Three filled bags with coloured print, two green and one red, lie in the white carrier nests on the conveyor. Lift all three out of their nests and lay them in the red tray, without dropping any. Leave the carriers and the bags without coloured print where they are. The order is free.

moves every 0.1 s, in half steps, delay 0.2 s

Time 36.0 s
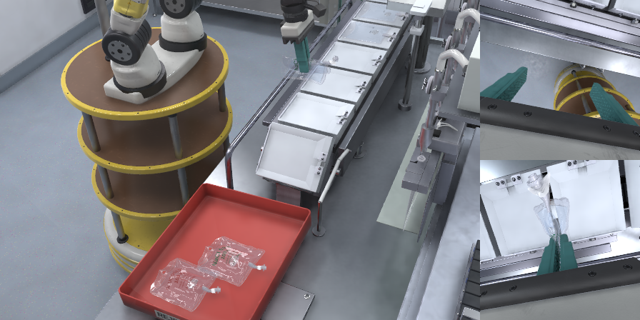C540 R532705579517598492454500411005e439606599 L542695691500600500454500411110e459599704

R439498411
R439498411497500500500
R439498411
R439500411
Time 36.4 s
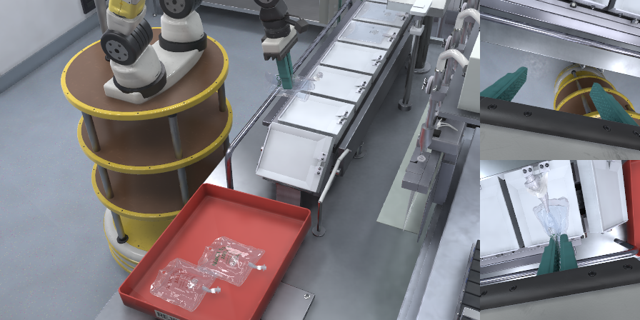C540 R519705559517598492454500411005e430605595 L542695691500600500454500411110e459599704

R439504411
R440512412
R440520415499500498500
R439530418
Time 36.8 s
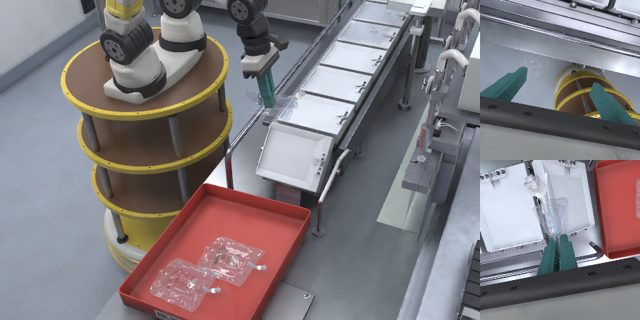C540 R506705539517598491454500411005e425605590 L542695691500600500454500411110e459599704

R439538421
R441548427
R444558430
R446566435
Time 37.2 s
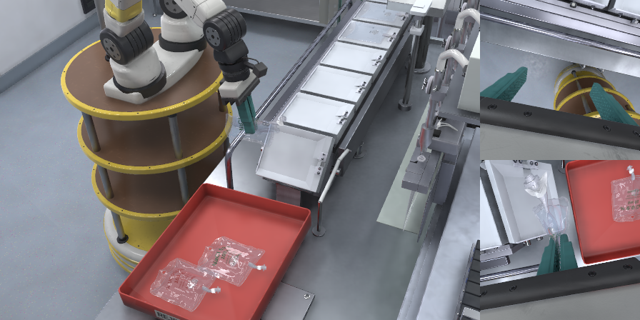C540 R493712521518598491454500411005e424607583 L542695691500600500454500411110e459599704

R450570440499500498500
R453574443
R454576445
R461582450
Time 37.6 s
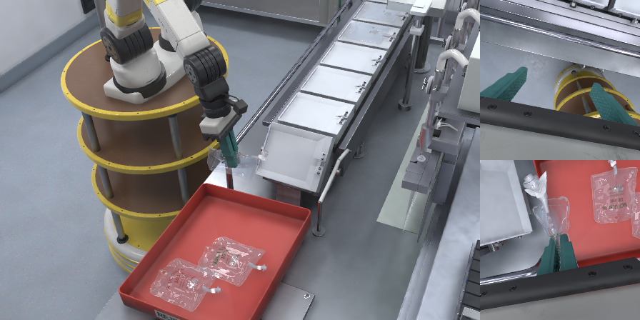C540 R483724508518598491454500411005e424613573 L542695691500600500454500411110e459599704

R469586456
R481584464
R493576472
R502562483
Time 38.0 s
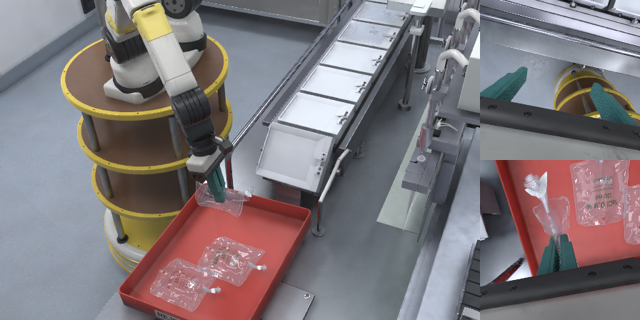C540 R473745495518598491454500411005e425623560 L542695691500600500454500411110e459599704

R504548492
R503532495
R502518499
R500508500
